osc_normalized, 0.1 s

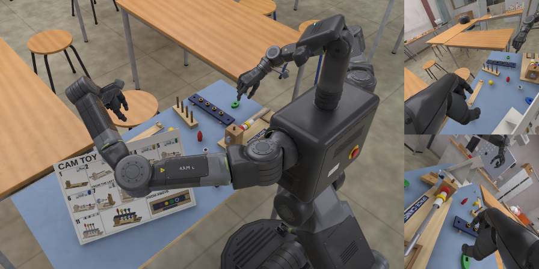R 481 -223 843, 13 25 -96, 14 95 27, 29, tips 15 16 124, 15 77 125, 6 44 74, -10 40 66, -22 39 60. L 537 329 1051, -22 -26 -94, -77 64 0, 23, tips 15 -21 124, 15 -73 125, 6 -43 74, -10 -40 66, -22 -39 60. Base. Camera -320 740 1878, 52 -46 -72, -67 -74 0

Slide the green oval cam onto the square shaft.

[0.021, -0.009, -0.021, 0.017, 0.060, -0.088, 0.39, 0.000, 0.000, 0.000, 0.000, 0.000, 0.000, 0.000, 0.000, 0.000, 0.000, 0.000, 0.000, 0.000, 0.000, 0.000, 0.000, 0.000, 0.000, 0.000, 0.000, 0.000, 0.52, 0.000, 0.000, 0.000, 0.000, 0.000, 0.000, 0.000, 0.000, 0.000, 0.000, 0.000, 0.000, 0.000, 0.000, 0.000, 0.000, 0.000, 0.000]
